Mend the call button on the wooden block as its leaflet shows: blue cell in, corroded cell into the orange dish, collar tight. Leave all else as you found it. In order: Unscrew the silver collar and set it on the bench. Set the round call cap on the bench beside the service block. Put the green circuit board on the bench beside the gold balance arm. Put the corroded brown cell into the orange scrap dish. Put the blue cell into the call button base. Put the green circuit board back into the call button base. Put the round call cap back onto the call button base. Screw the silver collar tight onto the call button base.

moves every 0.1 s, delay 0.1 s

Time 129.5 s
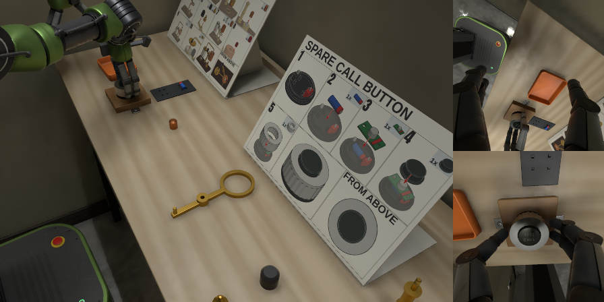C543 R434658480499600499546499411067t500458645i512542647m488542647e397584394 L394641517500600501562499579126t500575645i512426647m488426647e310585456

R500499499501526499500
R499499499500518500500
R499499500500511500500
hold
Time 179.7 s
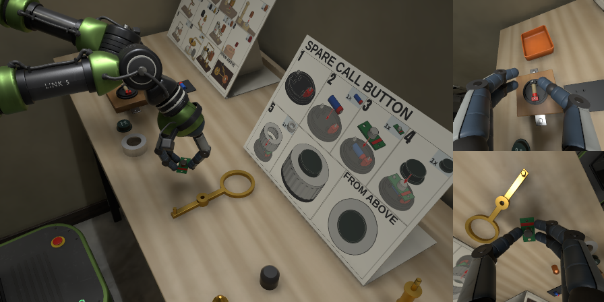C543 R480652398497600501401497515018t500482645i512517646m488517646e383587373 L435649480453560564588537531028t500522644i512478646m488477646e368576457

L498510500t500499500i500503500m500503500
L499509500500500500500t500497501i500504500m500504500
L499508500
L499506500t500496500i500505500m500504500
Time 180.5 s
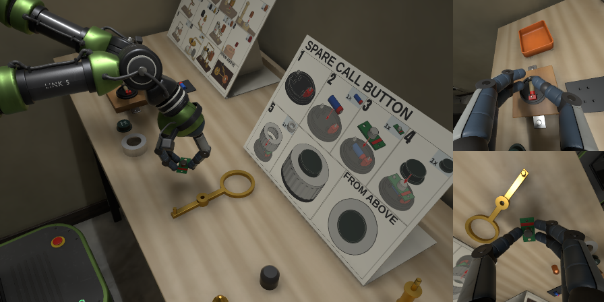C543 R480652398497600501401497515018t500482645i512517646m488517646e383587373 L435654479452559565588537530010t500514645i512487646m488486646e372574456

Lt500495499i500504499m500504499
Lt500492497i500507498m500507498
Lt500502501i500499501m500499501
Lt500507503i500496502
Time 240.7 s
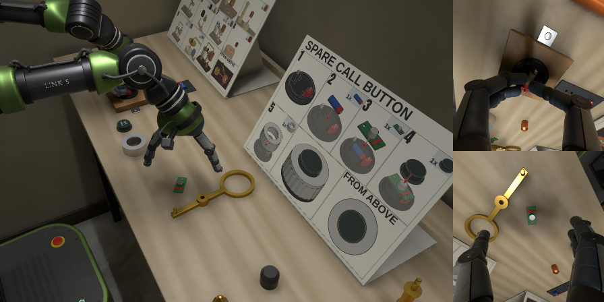C543 R480652399497600501401497515126t500425646i512574647m488574647e383587373 L435662478504600494568502573005t500508629i512490630m488482631e337586467

L500498500
hold
L499496500
L499495500
L499494500
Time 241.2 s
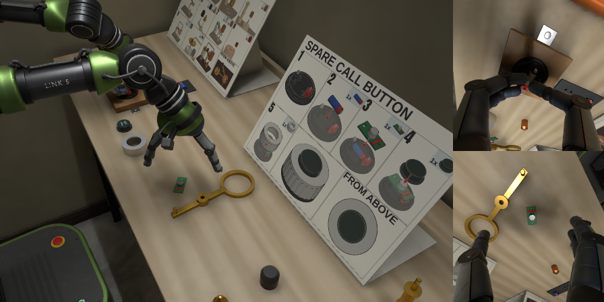C543 R480652399497600501401497515126t500425646i512574647m488574647e383587373 L436661478505600494568502573004t500508629i512490630m488483630e337586467

L498495500i500506497m500502499
L498494500
L498494500
L499494500
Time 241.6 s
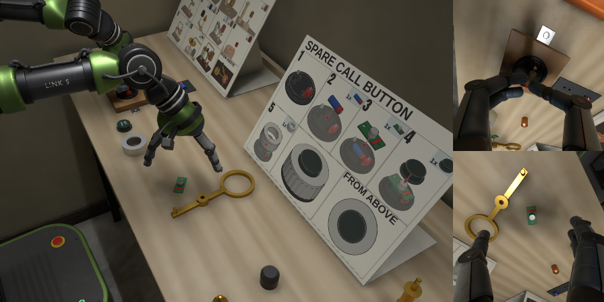C543 R480652399497600501401497515126t500425646i512574647m488574647e383587373 L436659478505600494568502573003t500508629i512490631m488486629e336586467

L499494500
L499494499
L499494499
hold
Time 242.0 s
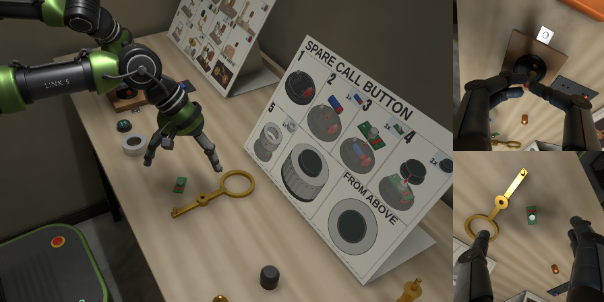C543 R480652399497600501401497515126t500425646i512574647m488574647e383587373 L436658478505600494568502573003t500508629i512490631m488486629e336586467

L499497500
hold
hold
Lt500496499i500507496
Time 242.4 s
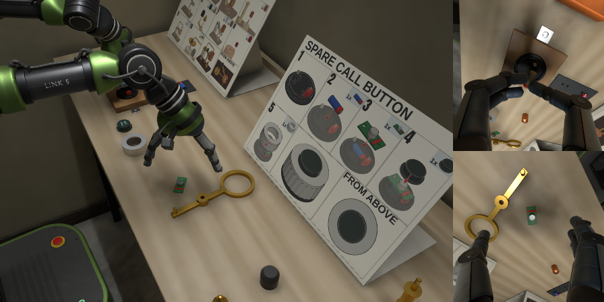C543 R480652399497600501401497515126t500425646i512574647m488574647e383587373 L436657478504600493568502573003t500508629i512490631m488486629e335586467

hold
hold
L499499500
L498499502500499500500
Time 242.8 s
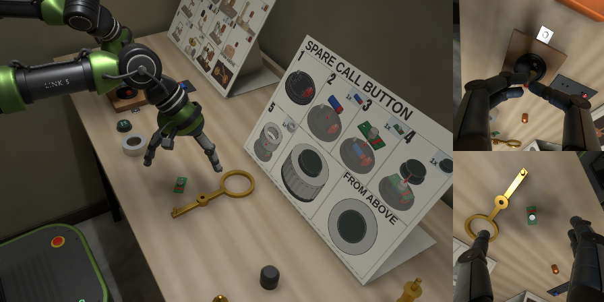C543 R480652399497600501401497515126t500425646i512574647m488574647e383587373 L436657478504600493568502573003t500508630i512490631m488486629e335586467

L497499504500498500500
L495499509500495500500
L492499515500492501500
L490499521501488501500
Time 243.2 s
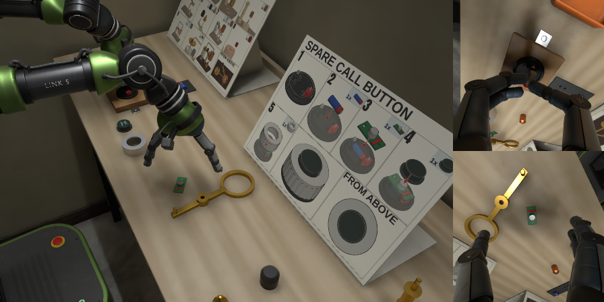C543 R480652399497600501401497515126t500425646i512574647m488574647e383587373 L435657480504600494565502576003t500508630i512490631m488486629e335586467

L488499526501485501500
L487500528501483501500
L487500529501483501500
L487500528501482502500
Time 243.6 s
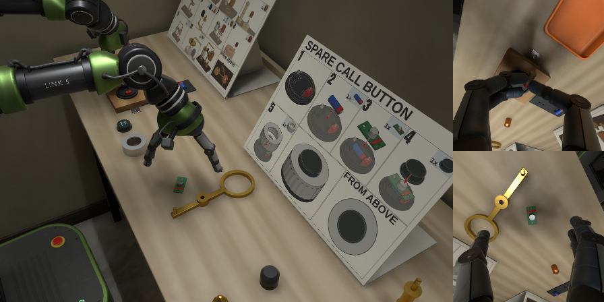C543 R480652399497600501401497515126t500425646i512574647m488574647e383587373 L431657489504600495551502586003t500508630i512490631m488486629e334586467

L488499527501482502500
L488499526501482502500
L489499524501482501500
L489500523501482501500
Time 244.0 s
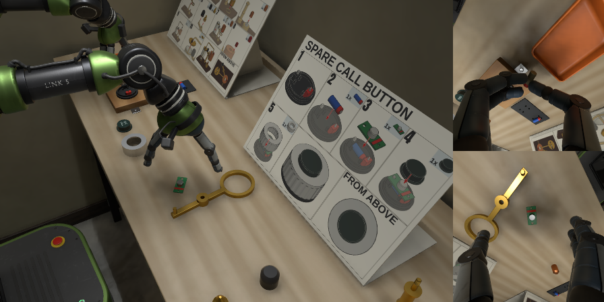C543 R480652399497600501401497515126t500425646i512574647m488574647e383587373 L427657499503600496531502595003t500508630i512490631m488486629e335586468

L490500522501482501500
L490500522501482502500
L490500520501482502500
L491499520501482502500
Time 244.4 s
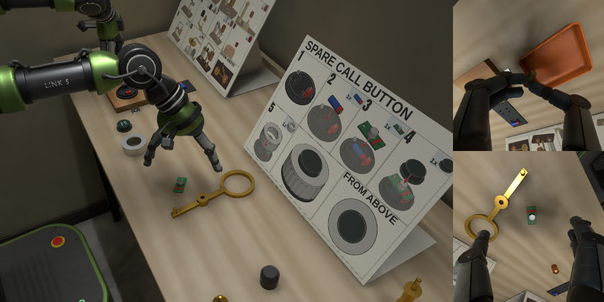C543 R480652399497600501401497515126t500425646i512574647m488574647e383587373 L424657507502600498509502600003t500508630i512490631m488486629e337586469

L492500519501483502500
L494502518501483502500
L495506516501483502500
L495510513501483501500
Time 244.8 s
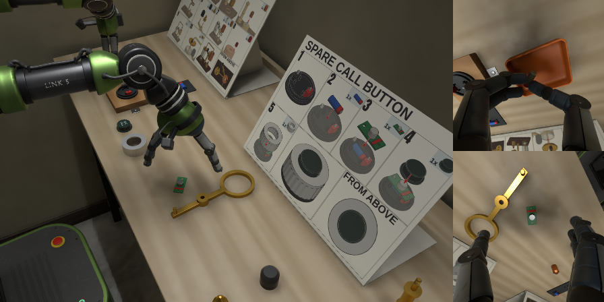C543 R480652399497600501401497515126t500425646i512574647m488574647e383587373 L422657513501600499488501599003t500508630i512490631m488486629e340586471

L495513511501485501500
L496512508501488501500
L497510506501491501500
L498506504
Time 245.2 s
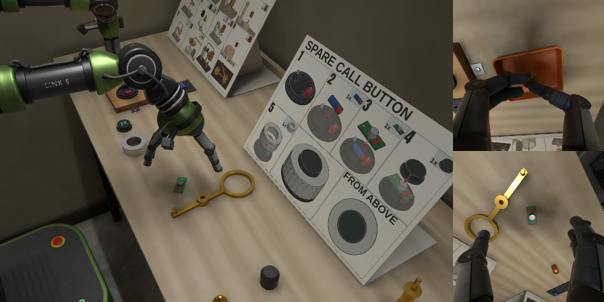C543 R480652399497600501401497515126t500425646i512574647m488574647e383587373 L420662517499600500471500596003t500508630i512490631m488486629e345585473

hold
L499501500500499500500
hold
hold
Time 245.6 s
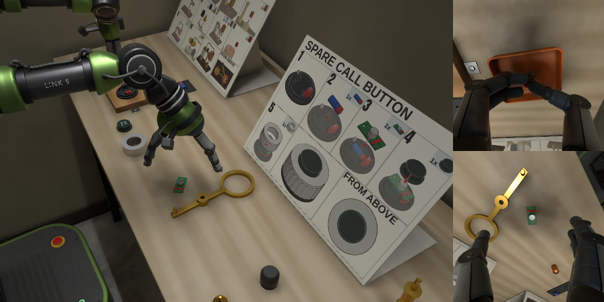C543 R480652399497600501401497515126t500425646i512574647m488574647e383587373 L420663518499600500468500595003t500508630i512490631m488486629e346584474

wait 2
L499501500
L499502500
L499504500
L499505500
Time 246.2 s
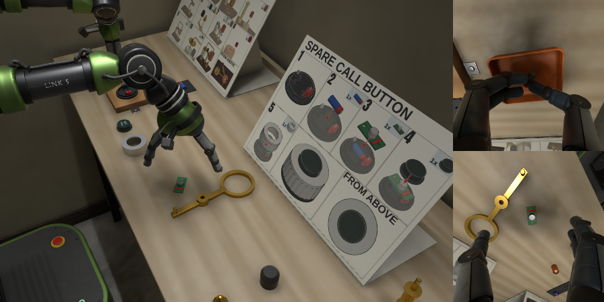C543 R480652399497600501401497515126t500425646i512574647m488574647e383587373 L420664518499600500468500595003t500508630i512490631m488486629e347584474

L498505500
L498505500
L498505501
L498505501
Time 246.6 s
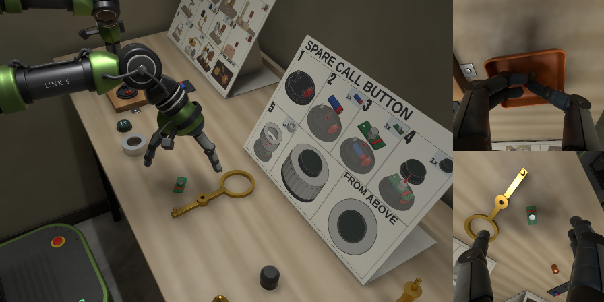C543 R480652399497600501401497515126t500425646i512574647m488574647e383587373 L420666518499600500468500595003t500508630i512490631m488486629e347584474

L499505500
L499505499
L499504499
L499502500
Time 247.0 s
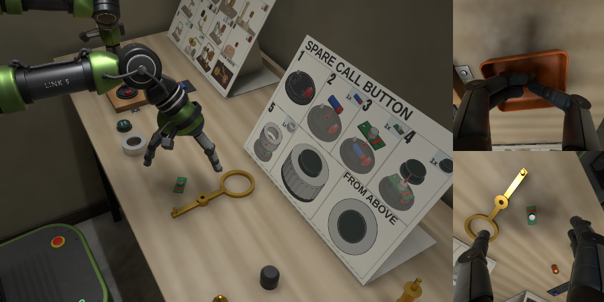C543 R480652399497600501401497515126t500425646i512574647m488574647e383587373 L420668518499600500468500595003t500508630i512490631m488486629e348584474

L499501500
hold
hold
hold
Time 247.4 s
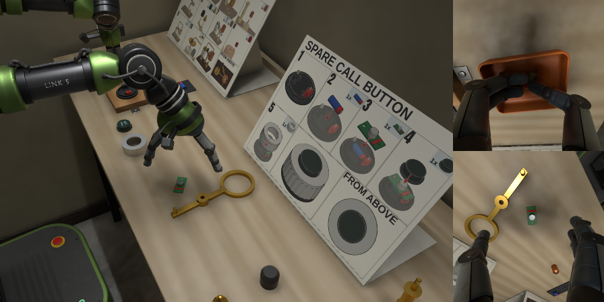C543 R480652399497600501401497515126t500425646i512574647m488574647e383587373 L420668518499600500468500595003t500508630i512490631m488486629e348584474

hold
L499501500
hold
L499502499
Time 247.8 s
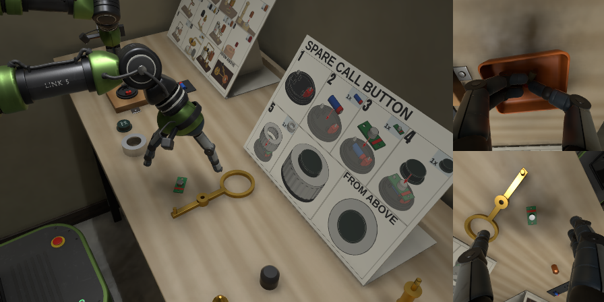C543 R480652399497600501401497515126t500425646i512574647m488574647e383587373 L420669518499600500468500595003t500508630i512490631m488486629e348584474

hold
L499499500
L499499500
hold
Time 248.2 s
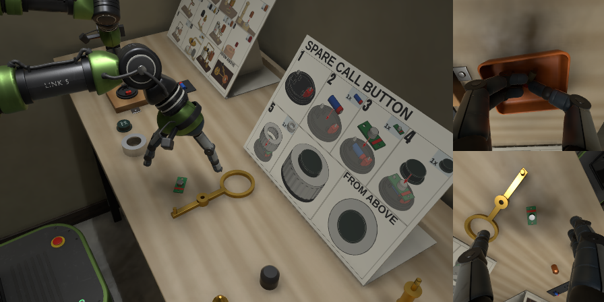C543 R480652399497600501401497515126t500425646i512574647m488574647e383587373 L420669518499600500468500595003t500508630i512490631m488486629e348584474

hold
hold
hold
Lm500501500
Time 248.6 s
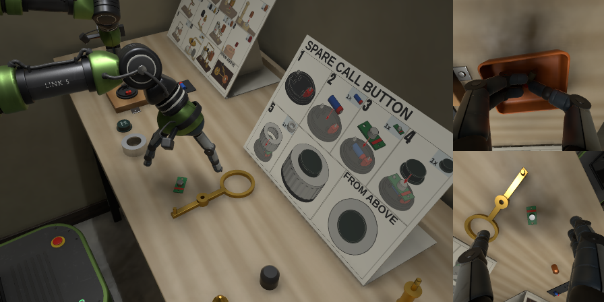C543 R480652399497600501401497515126t500425646i512574647m488574647e383587373 L420669518499600500468500595003t500508630i512490631m488486629e348584474

L499500499t500498499i500503498
Lt500501500i500499500m500499500
Lt500502500i500498500m500498500
Lt500503500i500497500m500496500
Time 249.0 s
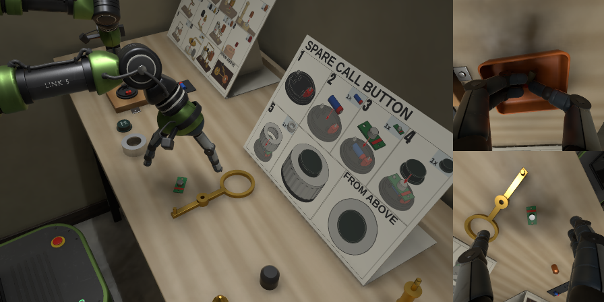C543 R480652399497600501401497515126t500425646i512574647m488574647e383587373 L420669518499600500468500595004t500509629i512490631m488486629e348584474

Lt500505500i500496500m500495500
Lt500507500i500495500m500496501
Lm500499501
Lm500502501
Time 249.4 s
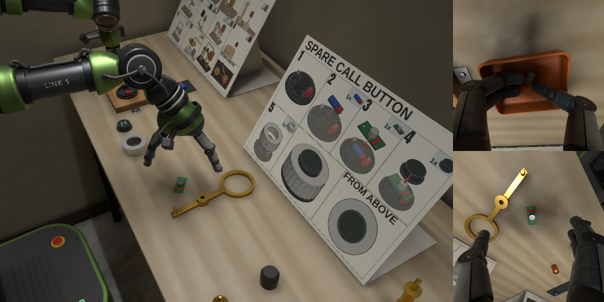C543 R480652399497600501401497515126t500425646i512574647m488574647e383587373 L420669518499600500468500595014t500515630i512485631m488481630e348584474

Lm500503501
hold
hold
L499496500
L499491499500501499500
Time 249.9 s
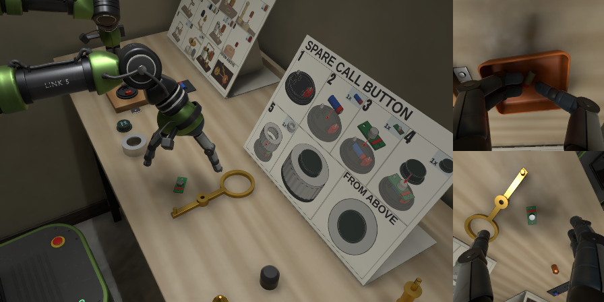C543 R480652399497600501401497515126t500425646i512574647m488574647e383587373 L420669518499600500468500595016t500517630i512484631m488484631e348584474

L499483499500503499500
L500477499501505498500
L502477498500508497500
L506480497500512497500
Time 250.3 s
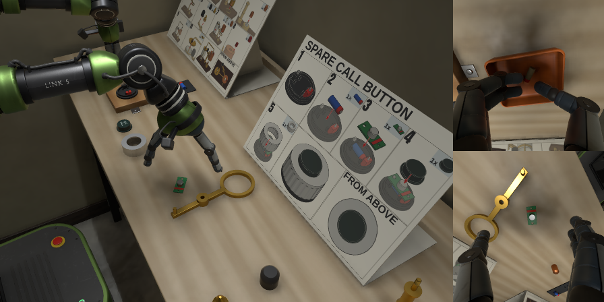C543 R480652399497600501401497515126t500425646i512574647m488574647e383587373 L420664518500600500471500596016t500517630i512484631m488484631e345585473

L513484496499515496500
L519487494499517496500
L525489492499518495500
L529490491499518495500
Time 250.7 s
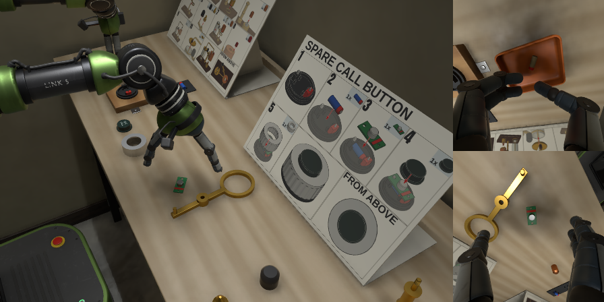C543 R479652399497600501401497515126t500425646i512574647m488574647e383587373 L424658516504600499487501599016t500517630i512484631m488484631e342585472

L531492489499518495500
L532495487499518495500
L532497486499517495500
L532499486498517496500
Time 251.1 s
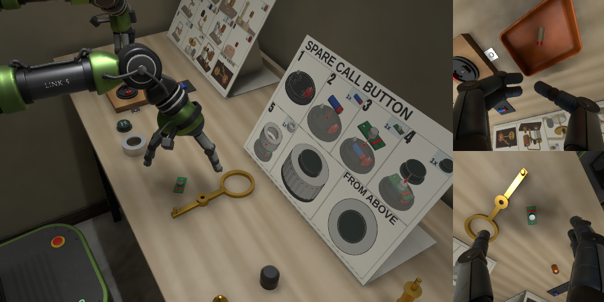C543 R480652399497600501401497515126t500425646i512574647m488574647e383587373 L434655513509600497509503600016t500517630i512484631m488484631e345585473

L531502485497518496500
L532503485497518496500
L533505483497518496500
L535506482498518496500
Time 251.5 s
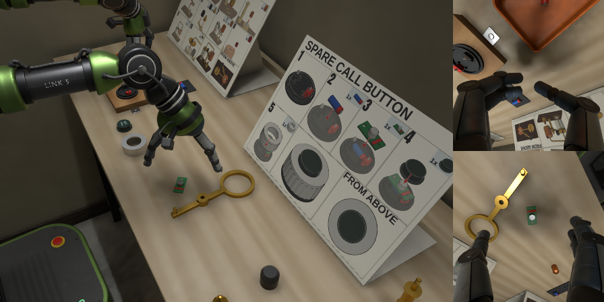C543 R480652399497600501401497515126t500425646i512574647m488574647e383587373 L446656507512599491530505595016t500517630i512484631m488484631e351583474

L535507481498518497500
L535508481497517497500
L535509481497517497500
L533510481497516496500
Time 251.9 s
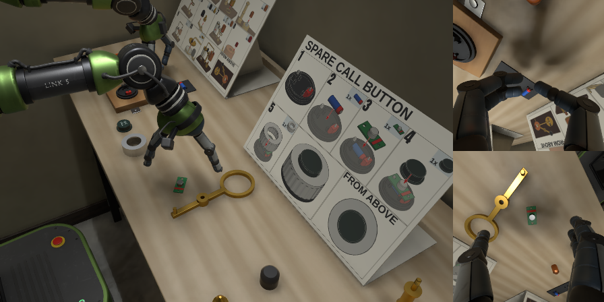C543 R480652399497600501401497515126t500425646i512574647m488574647e383587373 L458658501513598486550506587016t500517630i512484631m488484631e361580475

L530510482498514497500
L525509485498511497500
L519507489499508498500
L512505492499506498500
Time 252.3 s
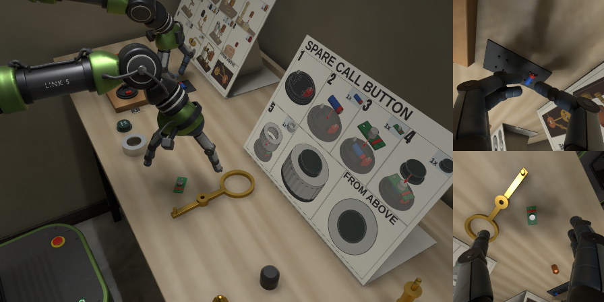C543 R480652399497600501401497515126t500425646i512574647m488574647e383587372 L471663494513597480565506575016t500517630i512484631m488484631e374573476

hold
L501501498
hold
hold
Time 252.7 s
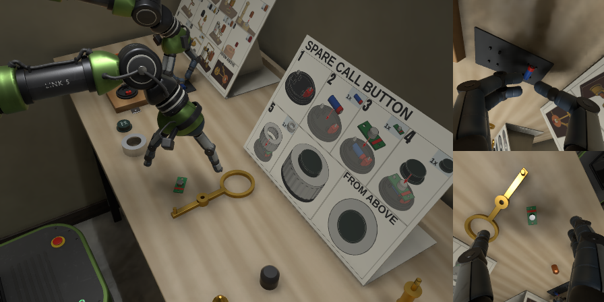C543 R480652399497600501401497515126t500425646i512574647m488574647e383587372 L473664492513597479568506573016t500517630i512484631m488484631e376571477

L499499500
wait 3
L498500499
L498501498i500501500
L499503497
L499504497t500499500m500501500
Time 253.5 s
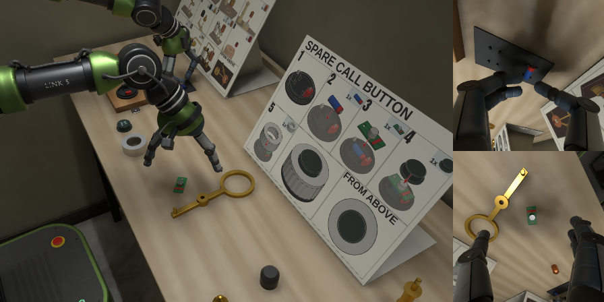C543 R480652399497600501401497515126t500425646i512574647m488574647e383587372 L473664492514597479568506573016t500517630i512484631m488484631e377571477

L499504498
L499504498
L499504499
L499504499i500501500
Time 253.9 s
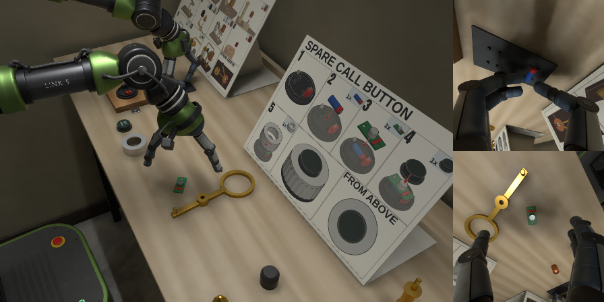C543 R480652399497600501401497515126t500425646i512574647m488574647e383587372 L473666491513597479568506573014t500516630i512485631m488485631e378570476

L498505500
L498504500
L498503501
L499501501
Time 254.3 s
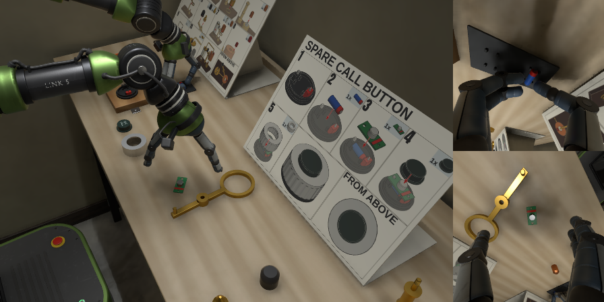C543 R480652399497600501401497515126t500425646i512574647m488574647e383587372 L473668491513597479568506573014t500516630i512485631m488485631e379569477

hold
hold
hold
L499500500
hold
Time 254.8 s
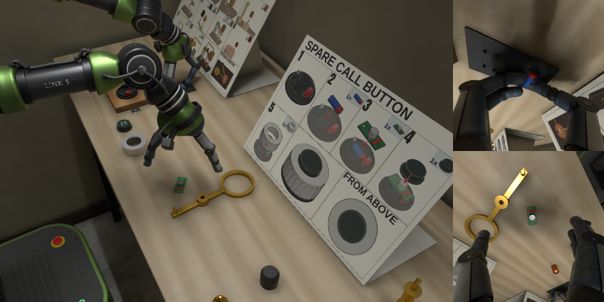C543 R480652399497600501401497515126t500425646i512574647m488574647e383587372 L473669491514597479568506573014t500516630i512486631m488485631e380569477

hold
L498501500
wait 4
L497500500
hold
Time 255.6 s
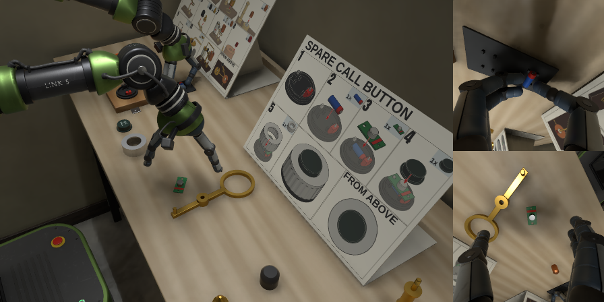C543 R480652399497600501401497515126t500425646i512574647m488574647e383587372 L473669491514597479568506573013t500515629i512486631m488485631e381568477

hold
hold
Lt500496501i500504500m500504500
Li500505500m500505500
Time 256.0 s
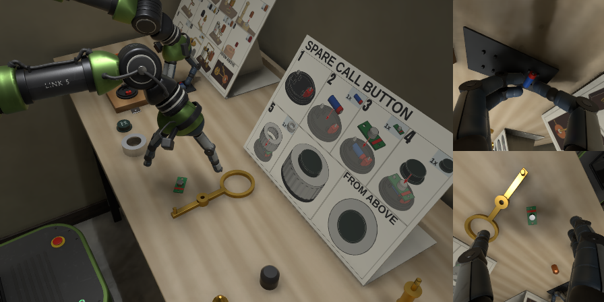C543 R480652399497600501401497515126t500425646i512574647m488574647e383587373 L473669491514597479568506573013t500515629i512486631m488485631e380569477

Lt500495500i500505500m500505500
Lt500495500i500505500m500505500
Lt500497500i500502500m500505500
Lt500501500i500499500m500505500
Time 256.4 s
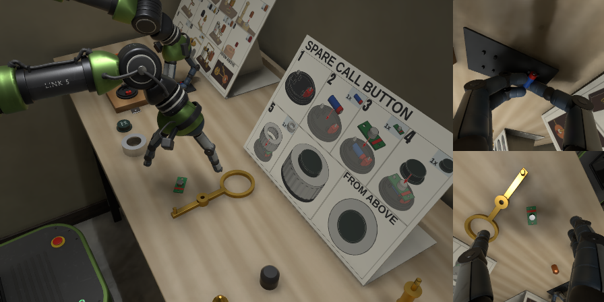C543 R480652399497600501401497515126t500425646i512574647m488574647e383587372 L473669491514597479568506573003t500510629i512490631m488491631e380569477

L498500500t500498499i500502499m500500499
Lt500496497i500503498m500500498
Lm500500499
Lt500496498i500504499
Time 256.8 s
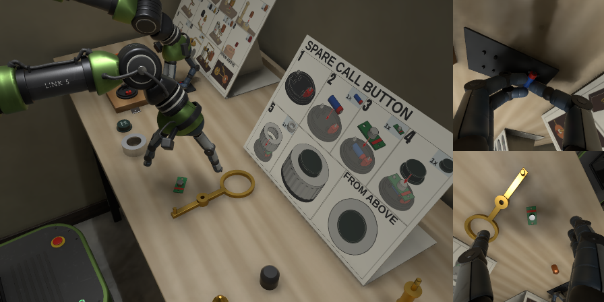C543 R480652399497600501401497515126t500425646i512574647m488574647e383587373 L473669491514597479568506573001t500509629i512490630m488493630e380569477

Li500505498m500501500
Lt500496498
hold
hold
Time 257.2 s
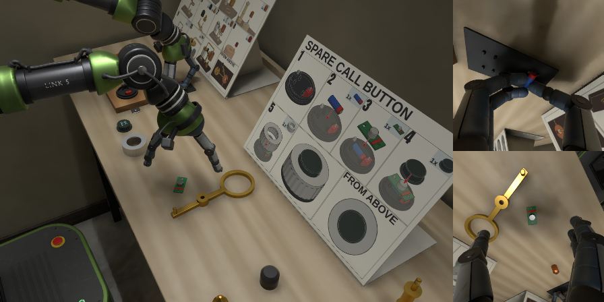C543 R480652399497600501401497515126t500425646i512574647m488574647e383587372 L473669491513597479568506573000t500509629i512490631m488493630e380569477

L498499500
Li500506497m500501499
L498498500t500496498
L499497500m500501500
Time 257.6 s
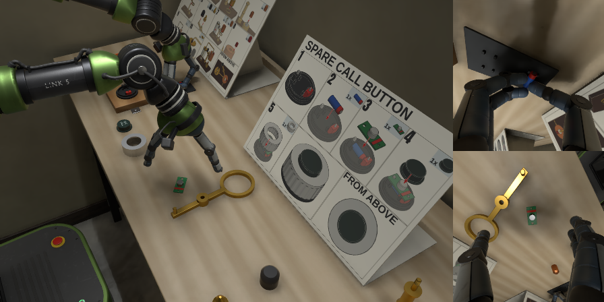C543 R480652399497600501401497515126t500425646i512574647m488574647e383587372 L473669491513597479568506573000t500509629i512490631m488494629e380569477

L499496500
L499496500t500498499i500505497m500499501
L499496500
L499496500
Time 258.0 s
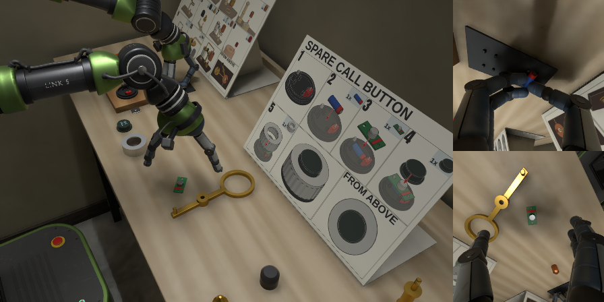C543 R480652399497600501401497515126t500425646i512574647m488574647e383587372 L473668491513597479568506573000t500508628i512490631m488494629e379569477

L499496500
L498496499
L498496499
hold
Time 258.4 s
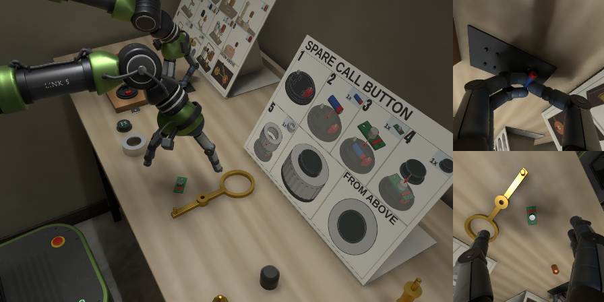C543 R480652399497600501401497515126t500425646i512574647m488574647e383587372 L473667491513597479568506573000t500508628i512490631m488493630e378570477

L499498500
Lt500499500i500506496m500501499
Lt500501501i500504497m500500499
Lm500499500
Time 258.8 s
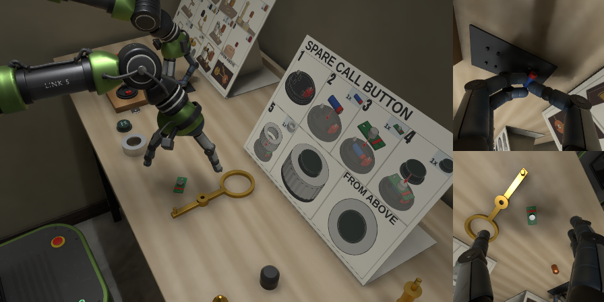C543 R480652399497600501401497515126t500425646i512574647m488574647e383587372 L473667491514597479568506573000t500508629i512490631m488494629e378570476

Lm500500501
Lt500499500
hold
hold
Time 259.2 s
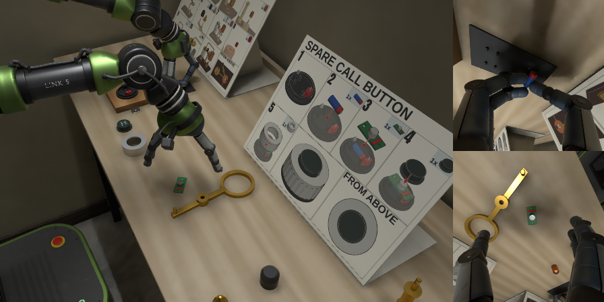C543 R480652399497600501401497515126t500425646i512574647m488574647e383587372 L473667491514597479568506573001t500510630i512490631m488493630e378570477

L498499500500499500500
L498498501500498500500
L498498501500496500500
L499496501500494500500
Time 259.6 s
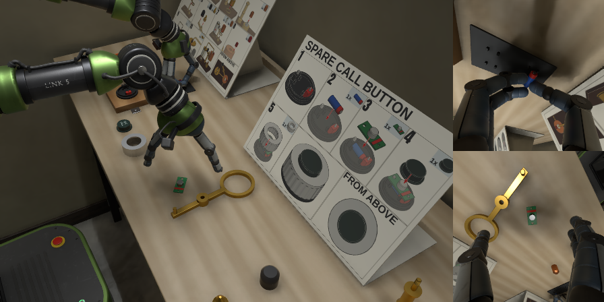C543 R480652399497600501401497515126t500425646i512574647m488574647e383587372 L472666491514597479567506574001t500510630i512490631m488493630e377571476

L498496501500491500500
L498495501500489500500
L496495502501487500500
L496494502501485500500
